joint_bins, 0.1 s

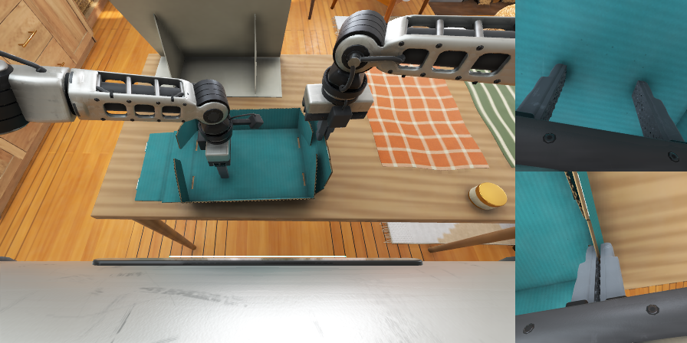R joints 79 40 -96 108 -102 81 -113, 401 -144 119, 0 -1 -100, 4 -100 1, 2. L joints 70 27 -104 96 69 -71 -13, 392 85 15, 0 0 -100, -100 -4 0, 69. Torso joints 450. Base. Head 0 63. Camera 100 0 523, 46 0 -89, 0 -100 0

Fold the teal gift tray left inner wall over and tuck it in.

128 125 128 127 128 129 130 8 128 128 128 128 128 128 128 161 128 128 128 128 128 128
